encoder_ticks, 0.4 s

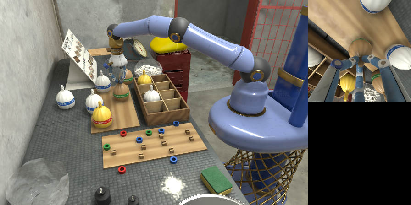R joints 25 60 -26 47 23 77 29, 573 -358 121, 0 0 -100, 28 -96 0, 9, tips 0 -10 147, 13 8 146, -10 6 146. Torso joints 456. Base. Camera 618 690 632, -18 -83 -53, -98 22 -1
2330,2732,1749,2586,2311,2921,2383,9,0,-10,147,13,8,146,-10,6,146,456,0,0,2048

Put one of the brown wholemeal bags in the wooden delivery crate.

2326,2704,1745,2580,2304,2952,2388,0,0,0,141,1,0,140,2,-2,139,456,0,0,2048
